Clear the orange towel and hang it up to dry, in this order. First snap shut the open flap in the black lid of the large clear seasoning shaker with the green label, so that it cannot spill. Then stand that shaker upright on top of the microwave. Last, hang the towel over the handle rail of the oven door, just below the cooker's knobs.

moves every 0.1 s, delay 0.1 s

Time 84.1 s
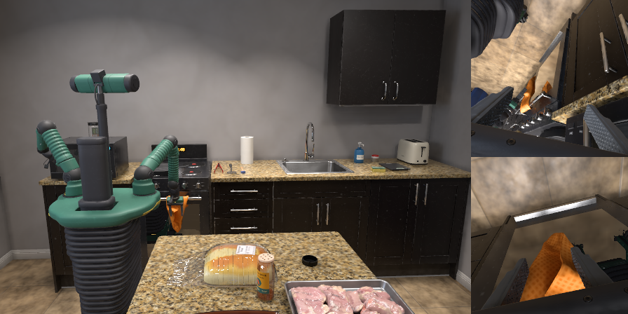C511 R394720822498594534400500495066e397580779 L237639797565572525464500593110e233551725

hold
hold
hold
hold
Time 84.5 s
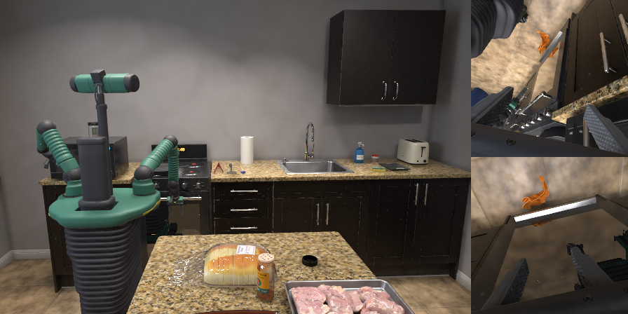C511 R394720822498594534400500495066e397580779 L237639797565572525464500593110e233551725

hold
hold
hold
hold
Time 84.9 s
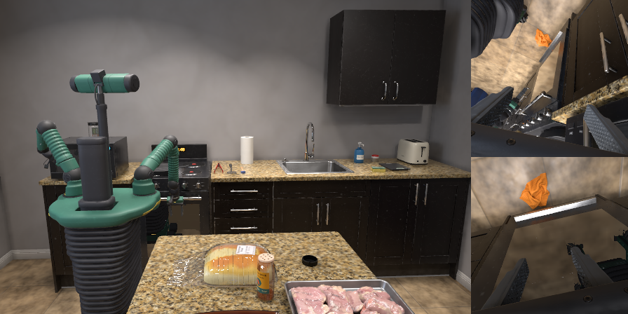C511 R394720822498594534400500495066e397580779 L237639797565572525464500593110e233551725

hold
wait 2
R505508494498500500504
R511519489494500500500
R516529484491500500500
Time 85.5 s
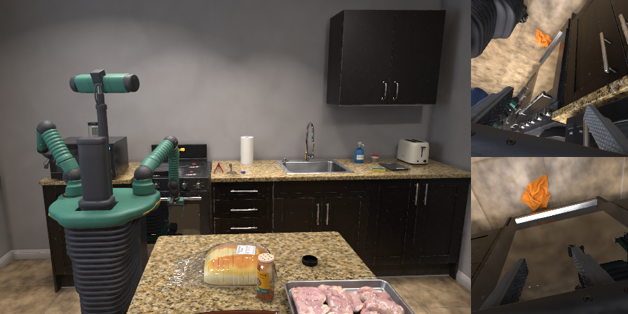C511 R395723820498595531400500495070e397581780 L237639797565572525464500593110e233551725

R519534481490500500503
R519536480489500500500
R519535480489500499500
R519534479489500499500
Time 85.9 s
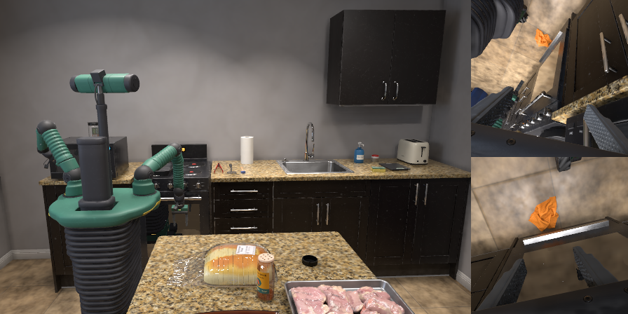C511 R403738813498599516400499495073e402593783 L237639797565572525464500593110e233551725

R518533480489500499504
R514527484491500499500
R510518489494500499500
R506508494497500499500
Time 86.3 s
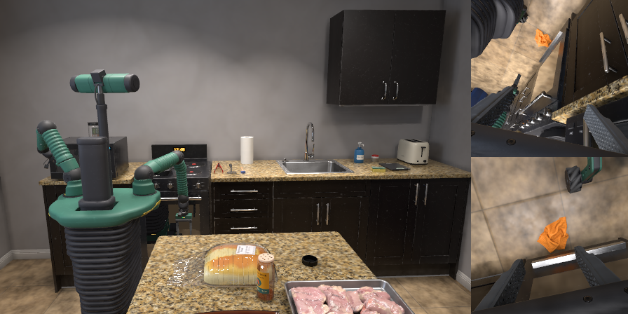C511 R410751806499600502400499495077e405606785 L237639797565572525464500593110e233551725

hold
R500499499
hold
hold
R500500500 L500500499
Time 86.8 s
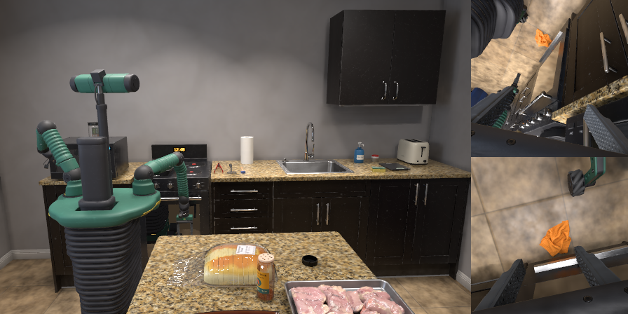C511 R411753805500600500400500495077e405609786 L237639797565572525464500593110e233551725

R500503500e501505500 L500503499e499506500
R500507499e501509500 L500507499e499510500
R500510499e500512500 L500510499e500513501
R500513500e500514500 L501513499e500515501
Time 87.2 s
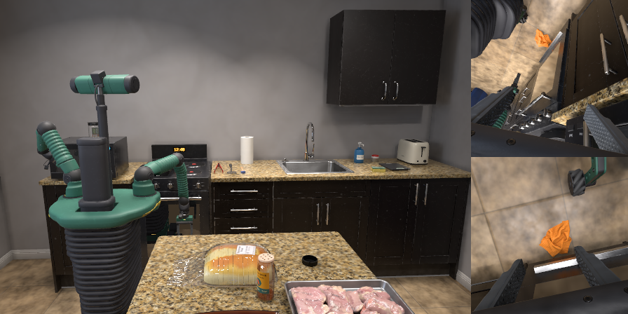C511 R411755805500600500400500495077e405611786 L237641797565572525464500593110e233553725

R500516500e500518500 L501516499e500518501
R500519500e500521500 L500519499e499521501
R500522499e500523501 L500521499e498522501
R500524499e500526501 L500524499e497523501
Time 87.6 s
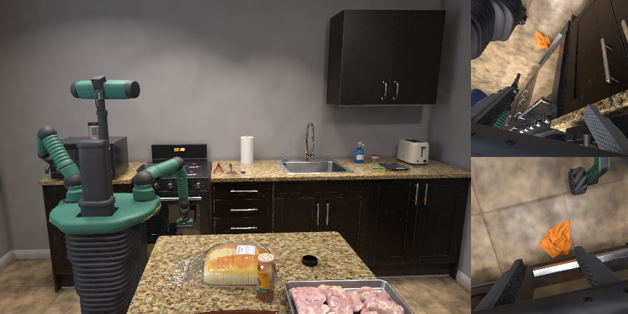C511 R411762805500600500400500495077e405618786 L237648797565572525464500593110e233561725

R500524500e500526501 L500524499e497523502
R500521500e500523500 L500521499e499522501
R500520499e499521500 L501520499e499522501
R500519499e499521500 L501520499e499522501
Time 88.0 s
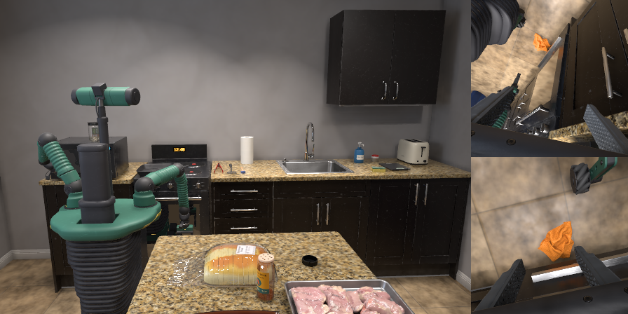C511 R411773805500600500400500495077e405629786 L237659798565572525464500593110e232570725

R500519500e500521500 L500520499e499521501
R500518500e500520500 L500518499e500520501
R500517499e500519500 L500517499e500520500
R500519499e500520500 L500518499e500521500
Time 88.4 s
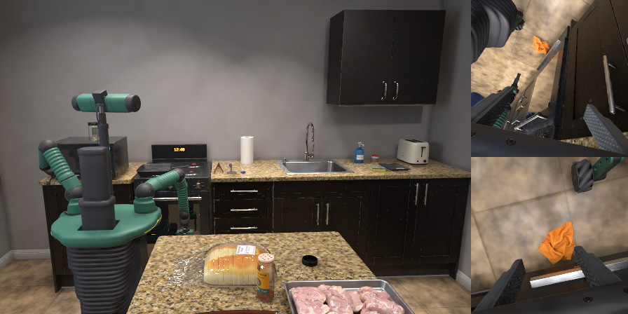C511 R411782805500600500400500495077e405638786 L237668798565572525464500593110e232579725

R500521500e500523500 L500520499e499522501
R500520500e499522500 L500520499e500522501
R500520500e499522500 L500520499e499522501
R500519499e500521500 L500519499e499521500
